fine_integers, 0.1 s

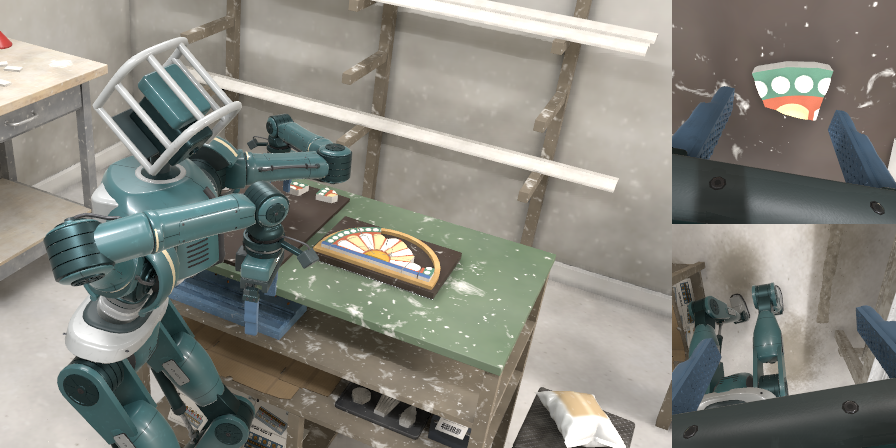R 321 -265 1137, 0 0 -100, 0 -100 0, 110. L 125 606 895, 0 0 -100, 44 90 0, 77. Base. Camera 606 -1356 1965, -13 86 -50, 98 20 8
32144,-26456,113694,-31406,1,-6,11000,12535,60554,89478,7125,30593,-11,7738,0,0,0

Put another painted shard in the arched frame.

32139,-26451,113699,-31405,1,-7,11000,12515,60602,89126,7123,30591,-12,7738,-1,-18,0
